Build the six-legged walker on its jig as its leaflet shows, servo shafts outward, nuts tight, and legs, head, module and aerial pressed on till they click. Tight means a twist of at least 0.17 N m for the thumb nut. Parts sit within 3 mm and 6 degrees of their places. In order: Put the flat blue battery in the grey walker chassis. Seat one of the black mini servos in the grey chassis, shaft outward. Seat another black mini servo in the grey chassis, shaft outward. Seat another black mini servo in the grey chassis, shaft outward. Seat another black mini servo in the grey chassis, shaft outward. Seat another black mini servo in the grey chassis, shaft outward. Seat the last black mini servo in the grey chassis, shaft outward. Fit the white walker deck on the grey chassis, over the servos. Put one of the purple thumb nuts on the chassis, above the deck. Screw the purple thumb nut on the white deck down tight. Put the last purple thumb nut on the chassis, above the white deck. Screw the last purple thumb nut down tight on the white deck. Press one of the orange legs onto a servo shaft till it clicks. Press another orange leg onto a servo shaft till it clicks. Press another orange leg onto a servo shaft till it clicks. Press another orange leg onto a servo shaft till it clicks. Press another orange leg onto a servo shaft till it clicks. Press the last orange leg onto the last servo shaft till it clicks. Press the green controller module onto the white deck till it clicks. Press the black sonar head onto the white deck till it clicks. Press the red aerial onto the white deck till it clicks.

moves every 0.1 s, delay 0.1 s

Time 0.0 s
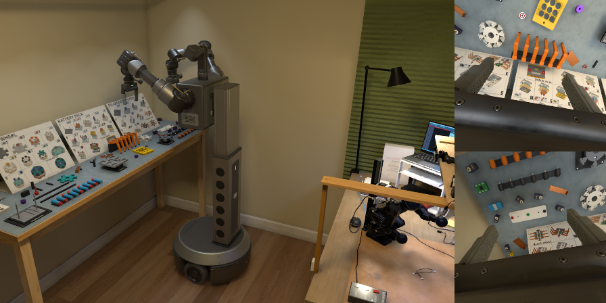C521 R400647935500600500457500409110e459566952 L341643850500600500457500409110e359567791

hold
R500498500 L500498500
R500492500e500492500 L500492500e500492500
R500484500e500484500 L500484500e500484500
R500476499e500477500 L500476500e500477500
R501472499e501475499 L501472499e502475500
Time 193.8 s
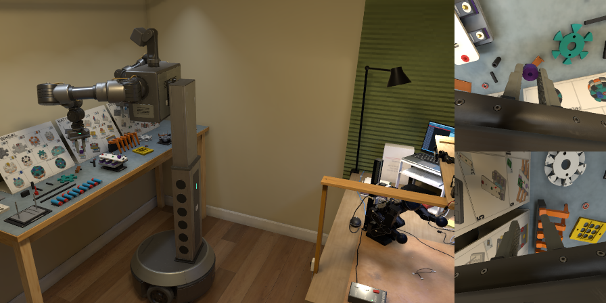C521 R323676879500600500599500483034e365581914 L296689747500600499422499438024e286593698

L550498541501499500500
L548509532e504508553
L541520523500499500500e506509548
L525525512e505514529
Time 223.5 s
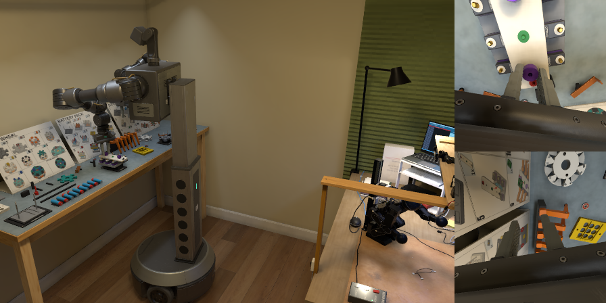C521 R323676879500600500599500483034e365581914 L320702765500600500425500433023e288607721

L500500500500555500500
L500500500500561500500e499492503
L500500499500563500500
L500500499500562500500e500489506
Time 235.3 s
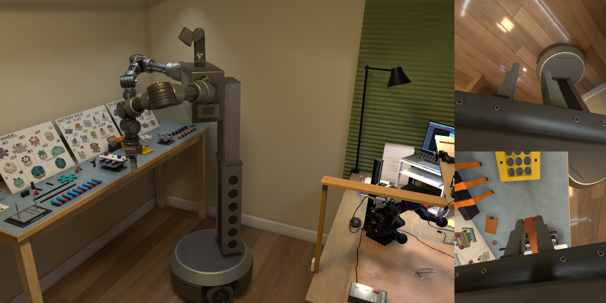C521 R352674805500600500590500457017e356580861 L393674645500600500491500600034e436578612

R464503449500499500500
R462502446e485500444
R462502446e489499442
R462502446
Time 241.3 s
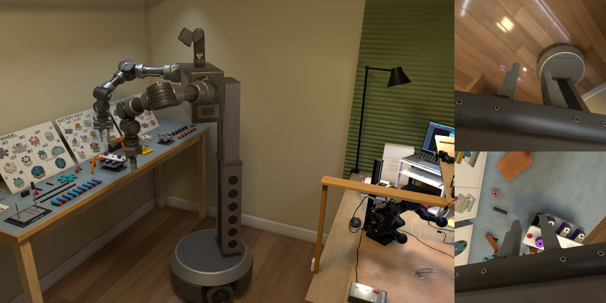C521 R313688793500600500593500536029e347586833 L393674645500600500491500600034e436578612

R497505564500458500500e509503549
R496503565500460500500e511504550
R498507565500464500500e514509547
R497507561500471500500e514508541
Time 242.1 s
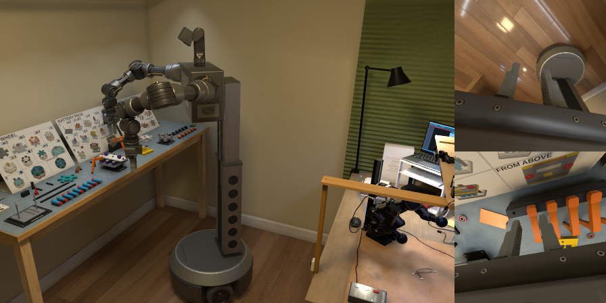C521 R311695835500600500542500591029e355592862 L393674646500600500491500600034e436578612

hold
hold
hold
R500500501
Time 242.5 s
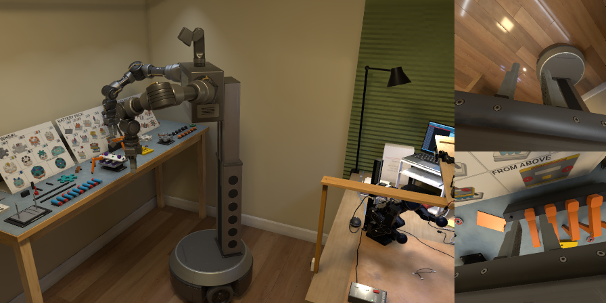C521 R311696835500600500542500591029e355592862 L393675645500600500491500600034e436578612

hold
R500502500
R500506499
R501512499
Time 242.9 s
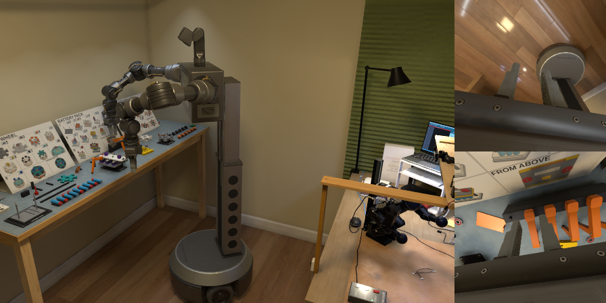C521 R311697835500600500542500591029e355593862 L393675645500600500491500600034e436578612

R501520499
R500521500
R500517499
R500510500
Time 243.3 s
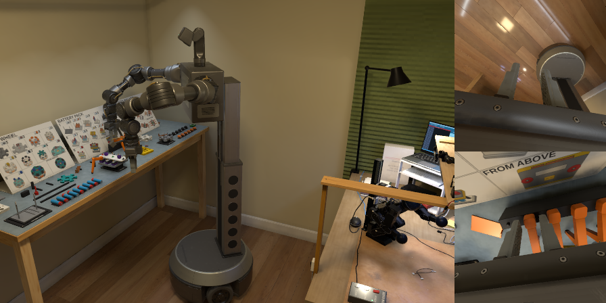C521 R311704835500600500542499591029e355597860 L393675645500600500491500600034e436578612

hold
hold
hold
hold
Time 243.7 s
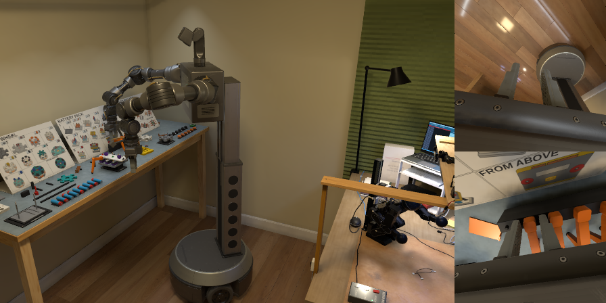C521 R312706835500600501542500591029e354599859 L393675645500600500491500600034e436578612

R500500500499500500471
hold
R500500500500500500500
hold
hold
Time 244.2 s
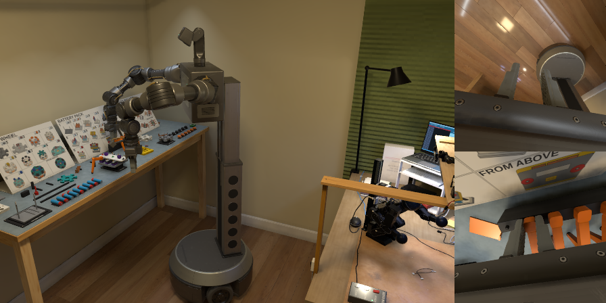C521 R311706835500600500542500591017e355599860 L393675645500600500491500600034e436578612

hold
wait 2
R500491500
R500480500
R500462500
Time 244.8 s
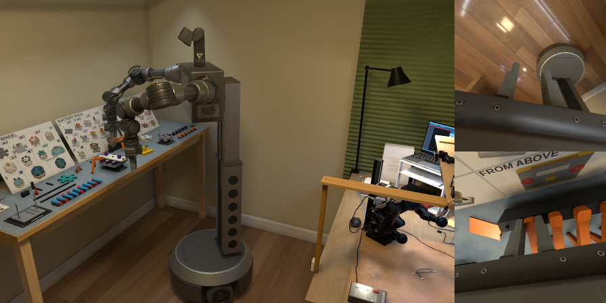C521 R311705835500600500542500591017e355598860 L393675645500600500491500600034e436578612

R501449498
R503443487500503500500e503465504
R506449473500508499500e499468494
R508464454500517499500
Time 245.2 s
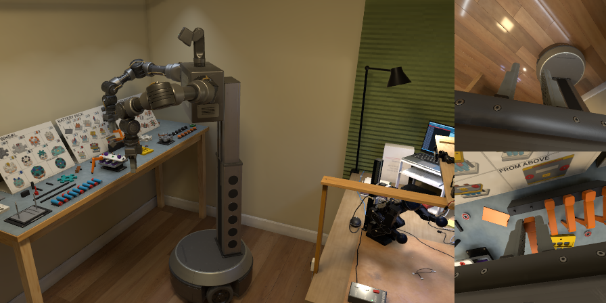C521 R312684832499600500545501589017e356584863 L393675646500600500491500600034e436578612

R509481440500527499500
R511495433500535499500
R511499432500539500500
R511500433500542500500e487507455
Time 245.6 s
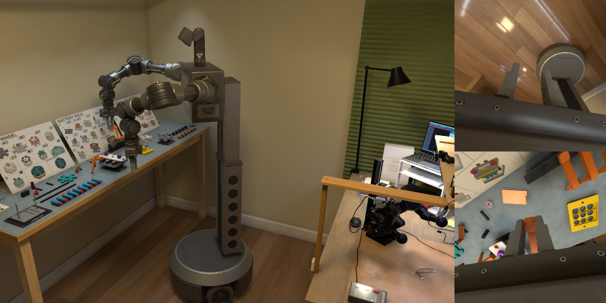C521 R315677812500600500571500570017e352583854 L393675645500600500490500600034e436578612

R512500433500544500500e488501448
R512499433499545500500e491500446
R511499432499544500500e494498444
R512503433500541499500e498502440
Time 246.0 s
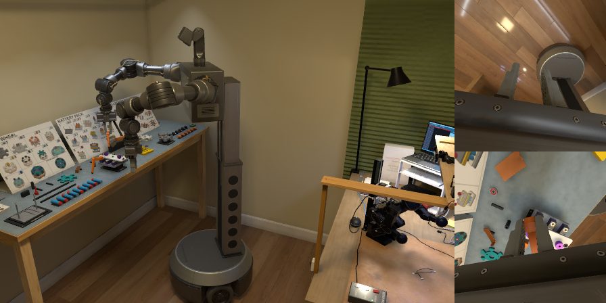C521 R320676784499600500599501517017e347584833 L392674645500600500491500600034e435577612

R511503433500536500500e501502439
R510516439500528500500e505511440
R508529447499520501500
R506546469499510500500
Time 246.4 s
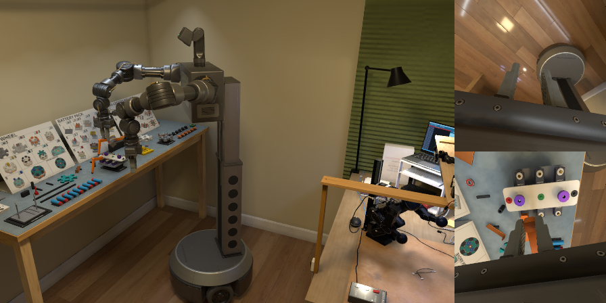C521 R324679758500600501594500467017e348586808 L393674645500600500491500600034e436578612

R502551487
R499545500
R499530503500500501500
R500514502
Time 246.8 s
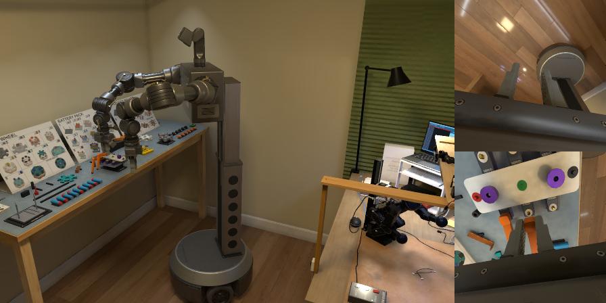C521 R326697749501600500591499458017e350600797 L393675645500600500491500600034e436578612

hold
R500500500
hold
hold
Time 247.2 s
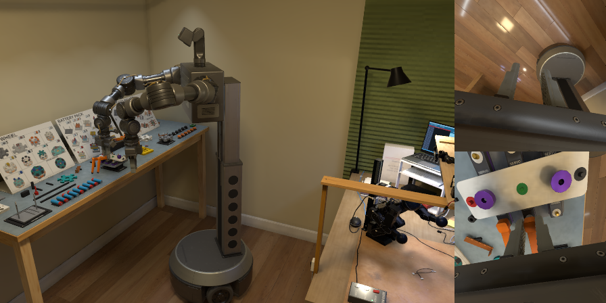C521 R326701749500600500591500458017e351603797 L393675645500600500491500600034e436578612

R500502501
R500503501
R500505500
R500505500
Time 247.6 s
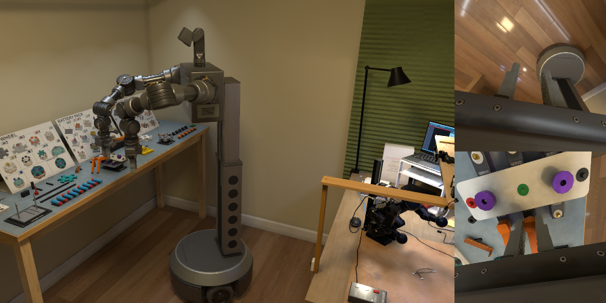C521 R326702749500600500591500458017e351604797 L393675645500600500491500600034e436578612

R501506500
R500506500
R500506500
R500507501
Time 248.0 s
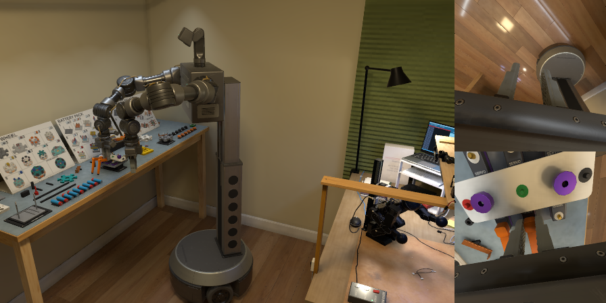C521 R326704749500600500591500458017e351605796 L393675645500600500491500600034e436578612

R500509501
R501510502
hold
R501507502
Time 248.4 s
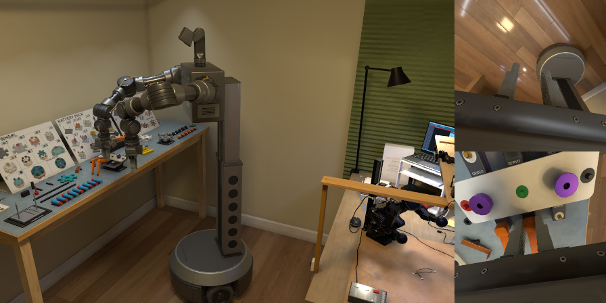C521 R325705749499600500591501458017e352606795 L393675645500600500490500600034e436578612

R501505502
R501502502
R501500502
R501499502
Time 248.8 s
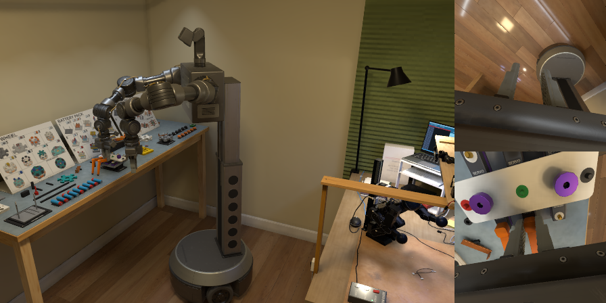C521 R326704749499600500591501458017e351605796 L393675645500600500491500600034e436578612

R501499501
hold
hold
R500499501501500499512
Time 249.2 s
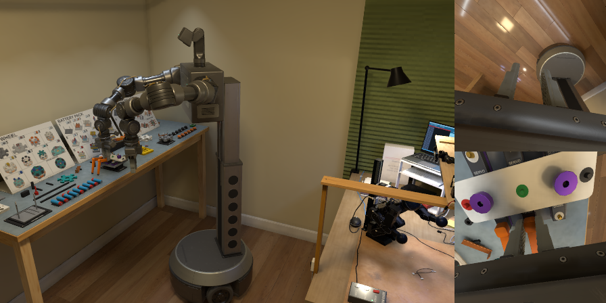C521 R326704749499600500591501458017e351605797 L393675645500600500491500600034e436578612

hold
hold
hold
hold
hold
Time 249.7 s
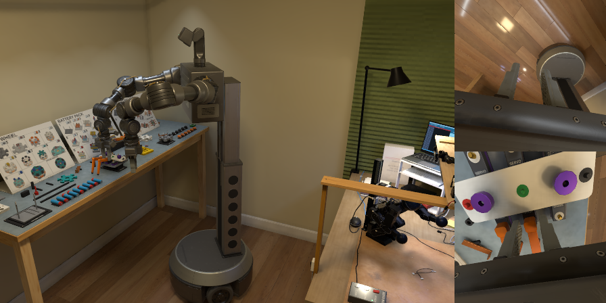C521 R326704749500600501591500458029e352605796 L393675645500600500491500600034e436578612

hold
hold
R501491500
R501481501
R499466507500497500500
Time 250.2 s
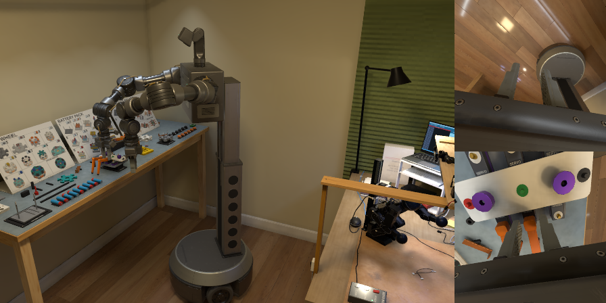C521 R326702749500600501591500458029e351604796 L393675645500600500491500600034e436578612

R499459516500493500500
R496463534500485500500
R495478552500478500500e491473551
R493492564500472499500
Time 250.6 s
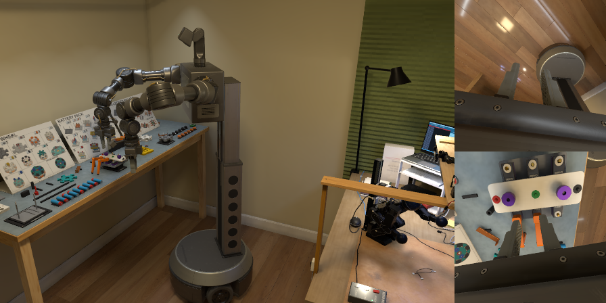C521 R325688758499600501596501472029e348594806 L393675645500600500491500600034e436578612

R493500565500469499500
R493504565500466499500
R494504564500464500500
R494503564500463500500
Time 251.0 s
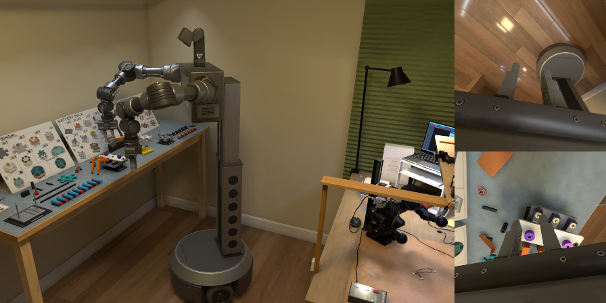C521 R322688785500600500599500517029e347588828 L393675645500600500491500600034e436578612

R494504564500463500500
R493504565500463500500e512499549
R493504565500464500500e514504547
R493504565500467500500e516506545
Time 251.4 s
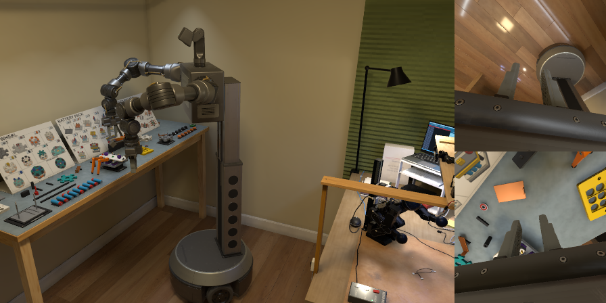C521 R319689814500600500573500568029e352586854 L393675645500600500490500600034e436578612

R493505564501471500500e517509542
R494507561501476500500
R495510555500481500500e515512530
R496512536500489500500e508513518
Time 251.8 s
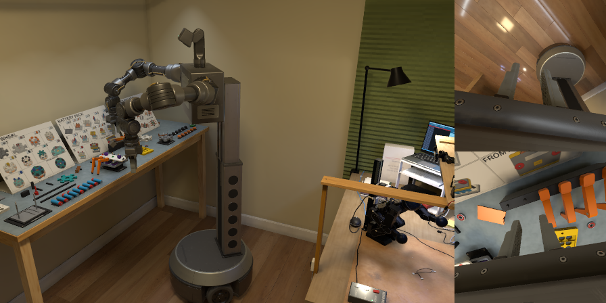C521 R316692836500600500548500588029e357589866 L393675645500600500491500600034e436578612

R498515520e503511506
R499511506
R499503500
hold
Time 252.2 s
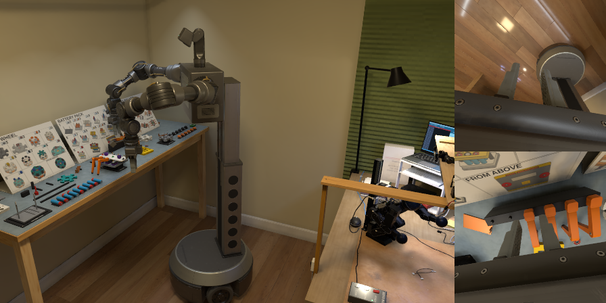C521 R315696844500600500542500591029e359593870 L393675645500600500491500600034e436578612

hold
hold
hold
R500504500
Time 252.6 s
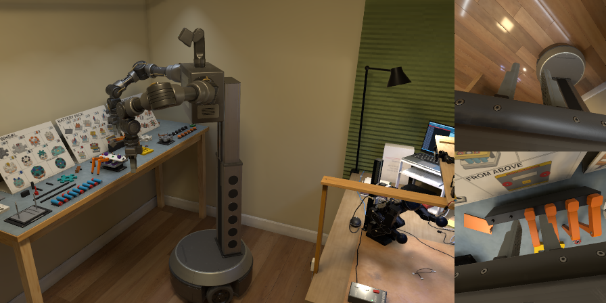C521 R315696844500600500542500591029e359593870 L393675645500600500491500600034e436578612

R500509500
R500517500
R500521500
R500519500
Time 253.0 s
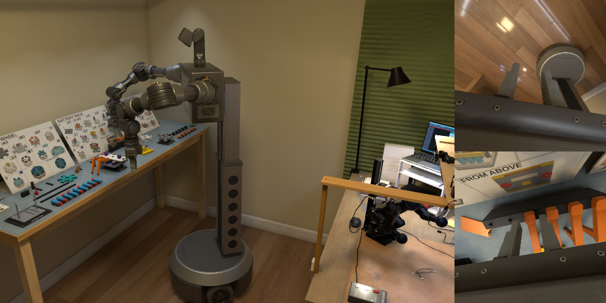C521 R315701844500600500542500591029e359595869 L393675645500600500491500600034e436578612

R500513500
R500506500
hold
hold
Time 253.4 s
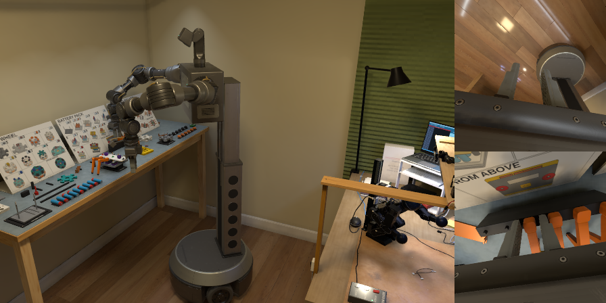C521 R315706844500600500542500591029e358599868 L393675645500600500491500600034e436578612

hold
R500500500500500500471
hold
hold
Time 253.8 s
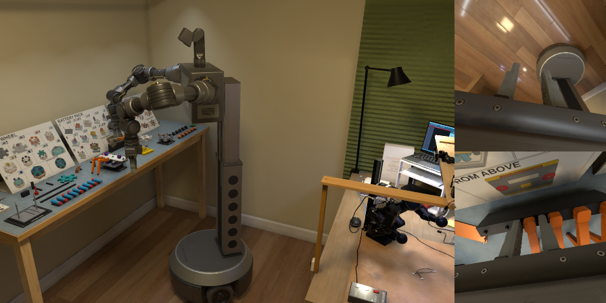C521 R315706844500600500542500591019e358599868 L393675645500600500491500600034e436578612

hold
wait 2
R500492500
R500481500
R500462500
